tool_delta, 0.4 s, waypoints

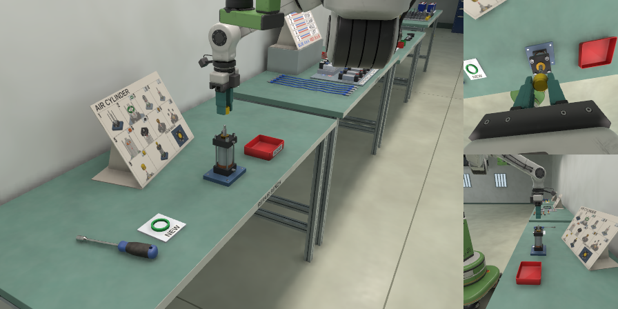R -20 443 1196, 0 100 0, 51 0 86, 29. Base. Camera 684, 0 45 89, 100 -1 0

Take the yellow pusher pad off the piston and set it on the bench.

R499484478500500500471 B500500500
